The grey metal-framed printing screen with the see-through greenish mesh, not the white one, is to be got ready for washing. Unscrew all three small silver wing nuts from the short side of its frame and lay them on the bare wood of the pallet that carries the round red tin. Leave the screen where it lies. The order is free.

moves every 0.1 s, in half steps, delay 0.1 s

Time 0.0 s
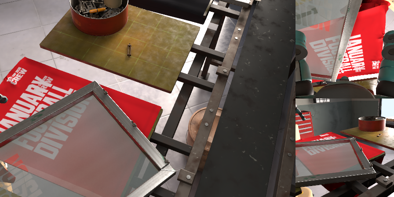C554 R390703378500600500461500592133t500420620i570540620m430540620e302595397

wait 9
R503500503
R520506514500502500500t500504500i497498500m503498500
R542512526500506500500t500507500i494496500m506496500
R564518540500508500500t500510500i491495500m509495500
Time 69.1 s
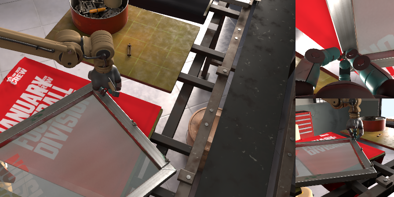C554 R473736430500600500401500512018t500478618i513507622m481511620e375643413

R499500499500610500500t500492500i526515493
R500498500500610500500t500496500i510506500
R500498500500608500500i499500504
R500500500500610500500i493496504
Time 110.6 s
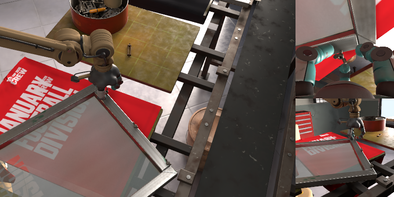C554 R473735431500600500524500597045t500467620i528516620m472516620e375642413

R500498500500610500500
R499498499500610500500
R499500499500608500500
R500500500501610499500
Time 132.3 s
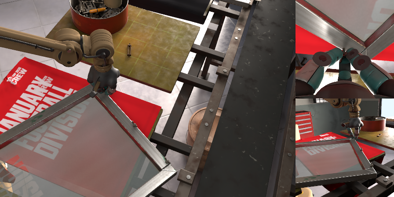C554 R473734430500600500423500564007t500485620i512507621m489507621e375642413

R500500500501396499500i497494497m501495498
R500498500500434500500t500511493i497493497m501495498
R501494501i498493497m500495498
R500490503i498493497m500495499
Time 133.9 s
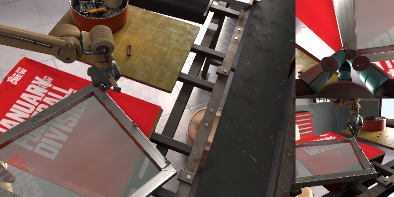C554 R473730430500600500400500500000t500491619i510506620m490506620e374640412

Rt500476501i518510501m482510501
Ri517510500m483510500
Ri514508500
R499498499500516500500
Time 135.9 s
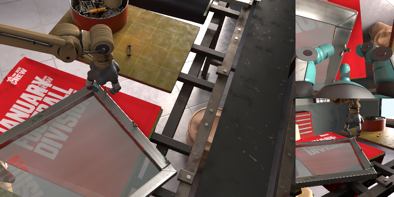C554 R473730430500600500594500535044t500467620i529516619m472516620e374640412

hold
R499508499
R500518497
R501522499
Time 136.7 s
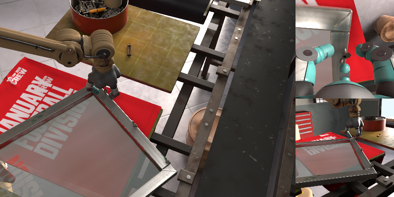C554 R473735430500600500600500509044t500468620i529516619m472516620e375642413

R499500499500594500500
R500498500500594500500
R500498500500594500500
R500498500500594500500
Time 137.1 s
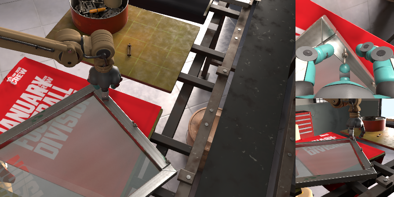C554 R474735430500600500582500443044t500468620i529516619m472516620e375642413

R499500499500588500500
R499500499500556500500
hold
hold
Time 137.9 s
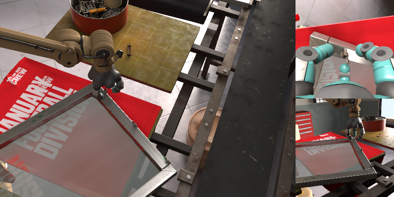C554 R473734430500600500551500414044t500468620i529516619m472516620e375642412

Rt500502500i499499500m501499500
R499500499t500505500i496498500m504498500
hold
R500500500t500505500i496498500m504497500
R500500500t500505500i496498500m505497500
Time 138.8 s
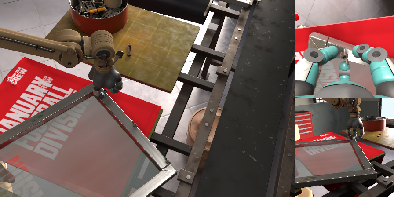C554 R474735430500600500551500414029t500476620i523513620m479512620e375643412

R500500500499502501500t500506500i495497502m506496502
Rt500506500i494497503m507496500
R500500500500500500500t500501499i493496501
Ri493496499m502499499
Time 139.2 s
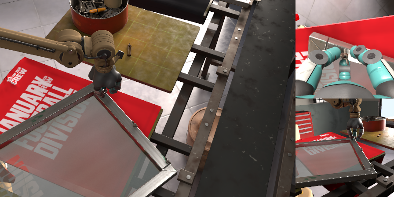C554 R474735430499600500551500414018t500482621i519511623m484509623e375643413

hold
R501500499500494500500i496498498
R500500500500458500500
R500500500500418500500t500503499m503498499
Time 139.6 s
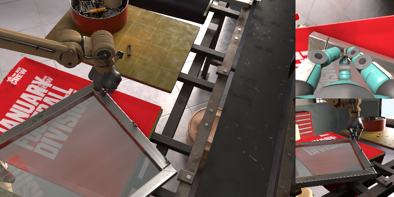C554 R474735430499600500555500416013t500481619i514508622m486508622e375643412

R501500501500400500500t500505497i494497496m507496496
R501500501500396500500t500506497i490494494m510494494
R499498501500394500500t500505497
R499496501501396501500
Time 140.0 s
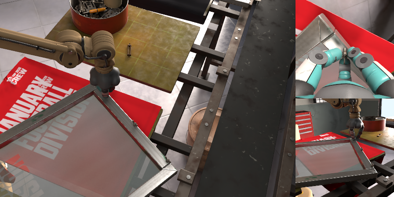C554 R474736430500600499596500473011t500483618i513508622m487508622e375643413

R497498500501398501500m507496496
R499498499500396500500m505497497
R499498499500396500500t500508497i491494495
R499498499500396500500t500509496i493495495m499500500
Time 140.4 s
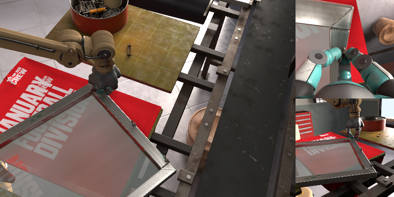C554 R474735430500600500592500538008t500481619i513507622m492505619e375643413

R499498499500396500500t500508496i493496496m502499499
R500500497500394500500t500513493m503499498
R501498499501394501500t500514493i493496496m504497497
R500498500501394501500t500512494i496497497
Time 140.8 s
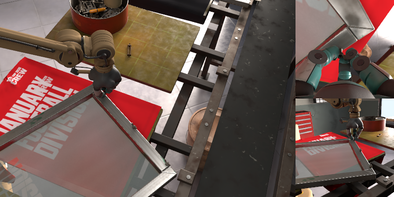C554 R474735430500600499532501595008t500479621i510506620m490506620e375643413

R501498501501396499500i495497497
R501500501501394499500m512493493
R501498501500394500500
R501498501499392499500
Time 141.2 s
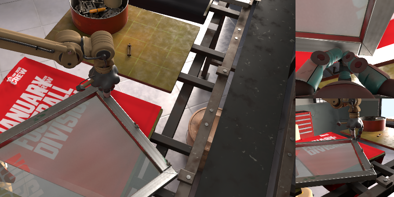C554 R473735430499600501459499591011t500483620i504503617m478513626e375643412

R504498499499392499500t500508495
R501498499500394500500t500508496i498499498m511493492
R500498500500396500500t500508497i497498498
R500498503500404500500
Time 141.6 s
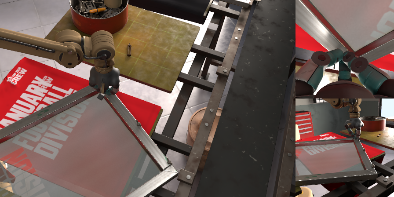C554 R474735429500600500411500545000t500486618i505503617m490506620e375643412

R500496503500438500500i496498497
R500494503500476500500t500508496i495497496m510494493
R499490501
Rt500504499i499499500m505497497
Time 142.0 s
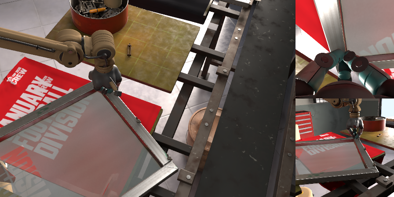C554 R474734430499600500400499500000t500488619i506503618m491505620e375643412

Rt500503499i501500500m503498498
hold
R500492500i499499499m504498497
R500472500m504498497
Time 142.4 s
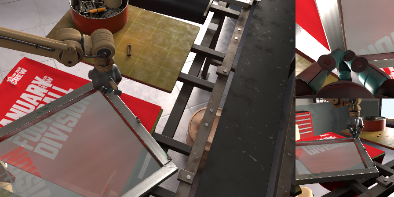C554 R474734430500600500400500500000t500488620i507504618m490506620e375642412

R499462501
R497474500m503498497
Rm503498497
Rm502499498
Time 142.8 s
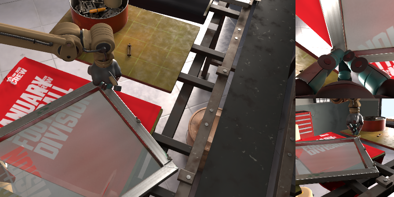C554 R473728430500600500400500500000t500488620i507504618m491505620e373640412

Ri500500499m502499498
R503500508t500502498i502501499m501500498
R513500529t500493501i509505502m493504501
R518500542500516500500t500485500i516509501m486508500
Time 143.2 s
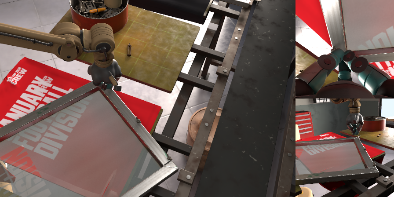C554 R474728431500600500400500500001t500488620i507504619m490506620e374642413

R512500528500558500500t500477500i523513502m478513501
R502498507500596500500i521512501m480511501
R499498499499612499500i514508500m487508500
R500498500499612499500i507504500
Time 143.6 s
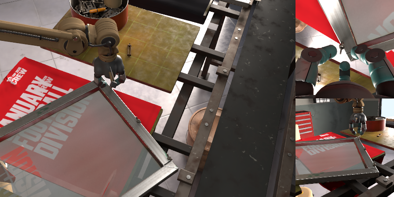C554 R476728436499600500412499547042t500468620i526515620m473516620e375644415

R501500501500612500500t500499500
R499498499500612500500m499500500
R499498499500612500500
R500498500499612499500
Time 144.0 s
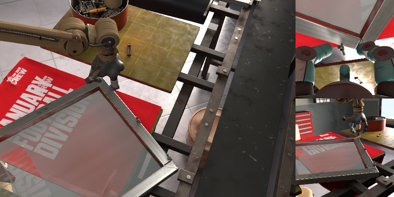C554 R476728436499600500474500597050t500465620i531518619m469518620e375644415

R500500500499612499500i499500500
R500500500500612500500m501499500
R499498499500612500500
R499498499500612500500
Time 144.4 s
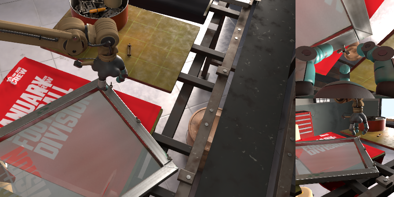C554 R476728436500600499554501584049t500465620i530517619m469518620e375644415

R500500500500612500500
R500500500500612500500
R500500500499612499500
R499498499499612499500
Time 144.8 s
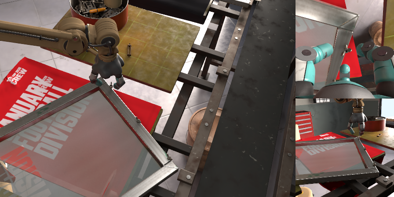C554 R476728436499600500596501528048t500465620i530517619m470517620e375644415

R497498500500614500500
R500498500500612500500
R500500500499612499500
R500500500499612499500
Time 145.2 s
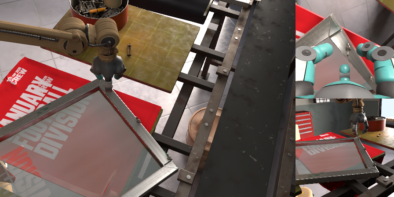C554 R476728436499600499580500440048t500465620i530517619m470517620e375644415

R499498499500612497500
R499498499501594499500
R499498499500554500500
R500500500
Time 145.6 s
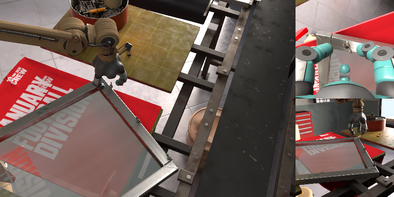C554 R476728436500600500520500402048t500465620i530517619m470517620e375644415

hold
hold
R500500500501492499500t500501500m501499500
R501500499501484499500t500504499i497498499m504498499
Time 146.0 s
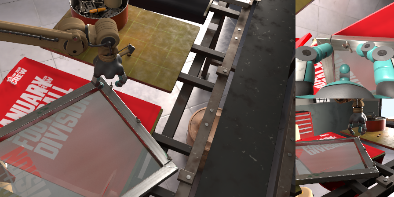C554 R476728436499600499518500402048t500465620i530517619m470517620e375644415

R504502499501478499500t500502500i499499500m501499500
R504504499500474500500
R504508499500472500500
R504512499500472500500
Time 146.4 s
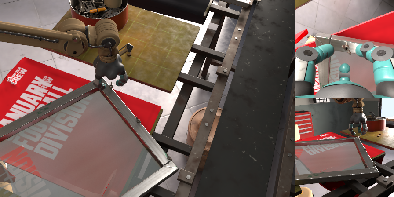C554 R477729436500600500531500405044t500468620i529517619m472516620e376645415

R504520499500478500500
R503526500500486500500
R501524499
R500516500
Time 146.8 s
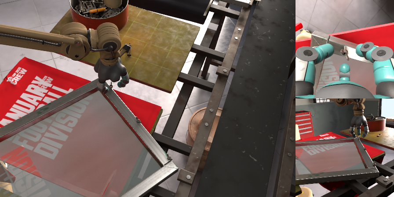C554 R478733435500600500546500411045t500467620i529517619m472516620e377647415

hold
hold
R499500499
hold
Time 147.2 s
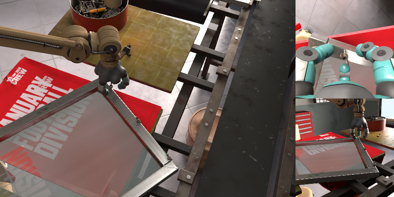C554 R478735435500600500547500412045t500467620i529517619m472516620e378649415

Rt500503500i499499500m502499500
Rt500506500i496498500m505497500
hold
Rt500506500i496498500m505497500
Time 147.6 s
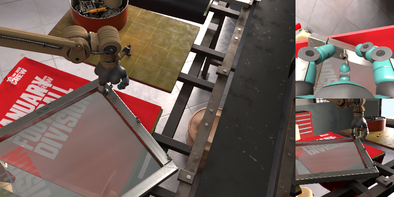C554 R478736435500600500547500412038t500472620i527515620m475515620e378649415

Rt500506500i496498500m505497500
Rt500506500i496498500m505497500
Rt500506500i496498500m505497500
Rt500506500i496497500m507496503
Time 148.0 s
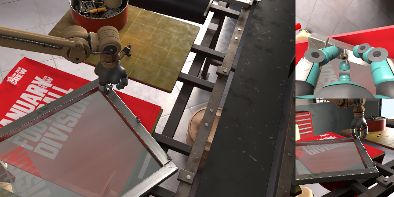C554 R478736435500600500547500412028t500477620i523514620m479512620e378649415

Rt500506499i495497500m507496502
Rt500506499i495497501m507496500
Rt500501499i494497503m507496497
R500500497i494496501
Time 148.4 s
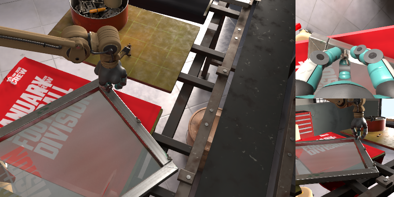C554 R478735436500600500547500412018t500483620i519511621m484509623e378649415

Ri493496500m501500500
hold
hold
Ri500500499m501499500
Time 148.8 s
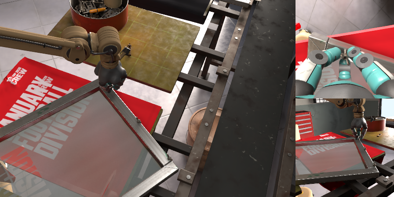C554 R478736435500600500547500412014t500482620i514508622m485509623e378649415

R500498500t500504498i497498498m506497497
R500496500t500506496i493496495m510494494
R500494500t500507496
Ri491495494m509495494
R499492501t500505497i489494493m508495494
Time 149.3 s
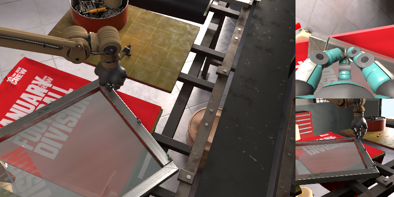C554 R478735435500600500547500412008t500486617i515508622m489506621e378648415

R499490501i488493492m508495494
Rm507496495
hold
hold
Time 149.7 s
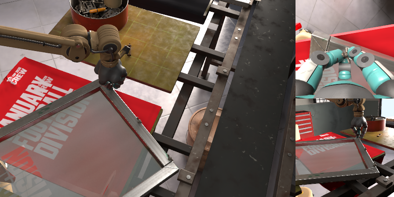C554 R478734435500600500547500412007t500487617i515509622m491505620e377648415

R488490519500510500500
R474480542500520500500m506497496
R460474562500528500500
R452474573500534500500
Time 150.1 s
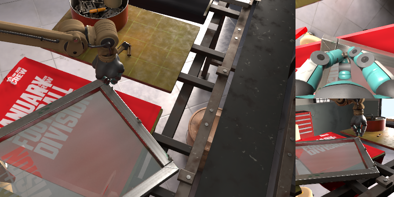C554 R473731443500600500535500406007t500487617i515509622m491505620e374643418

R449480579500538500500i487492492
R449486582500538500500
R449492582501538501500i487492491
R449494582501536501500m506497496
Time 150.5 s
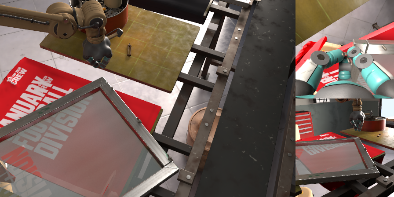C554 R463728460500600500508500400006t500487617i515508623m491505620e368637425

R449496582500536500500
R449496582500538500500i488492491m506497496
R448500583501538501500m506497496
R448504583501538501500i488492491m506497496
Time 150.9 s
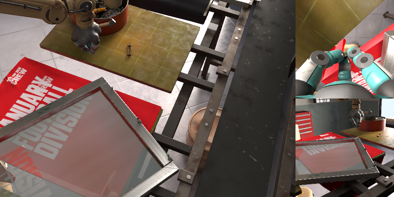C554 R452728477500600500481500402006t500487617i515508622m491505620e363634432

R448508583500538500500
R451516580500536500500
R458542567500530500500
R468564550501522501500
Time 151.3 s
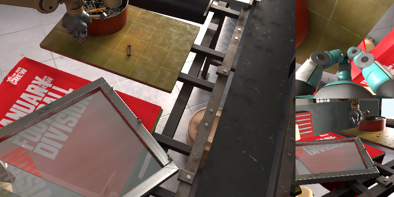C554 R441732494500600500456500410006t500487617i515508622m491505620e360636440

R485564527501512501500
R495548509
R499530499
R499516499500500500500
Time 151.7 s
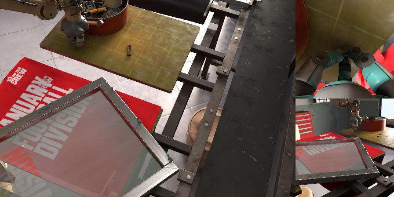C554 R439743497500600500451500413006t500487617i515508622m491505620e362641444

R500508500
R500506500
R500504497t501503498i487491491m506498496
Rt501503498i488492491m506498496
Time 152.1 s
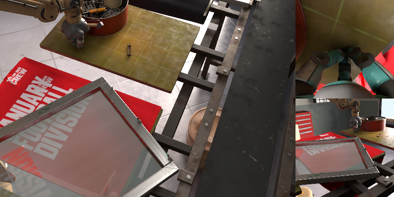C554 R439745497500600500451500413006t500487617i514508622m491505620e362642444

hold
Rt501503498i488492491m506498496
Ri491494494m504498498
Rt500501499i497498498m501500499
